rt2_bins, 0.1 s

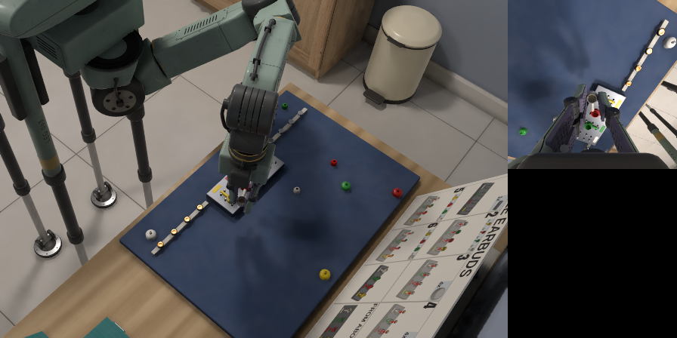R 616 -58 89, 0 -1 -100, -92 -40 0, 18. Base. Camera 932 -541 1006, -30 49 -82, 78 62 8

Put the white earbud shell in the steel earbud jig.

0 126 135 128 129 128 142 225 128 128 128
